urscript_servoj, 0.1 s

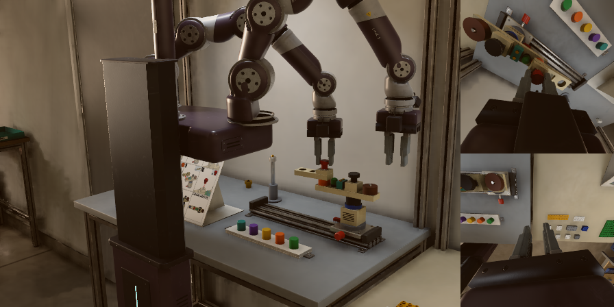R joints 58 14 34 100 0 32 109, 251 -491 282, 0 0 -100, 22 -98 0, 25. L joints -58 48 20 68 0 43 -97, 324 -231 223, 0 -1 -100, -43 90 -1, 26. Torso joints 912. Base. Camera -913 -1080 623, 69 69 -24, 70 -71 -3
servoj([1.0084, 0.2507, 0.5976, 1.7390, 0.0041, 0.5509, 1.9099]) # right
rq_move(187) # right
servoj([-1.0092, 0.8370, 0.3509, 1.1900, -0.0001, 0.7525, -1.6845]) # left
rq_move(185) # left
set_torso([0.912])
set_base([0.000, 0.000, 0.0000])

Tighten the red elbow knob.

servoj([1.0085, 0.2497, 0.5978, 1.7401, 0.0042, 0.5504, 1.9098]) # right
servoj([-1.0075, 0.8484, 0.3463, 1.1769, 0.0057, 0.7735, -2.1615]) # left
rq_move(255) # left
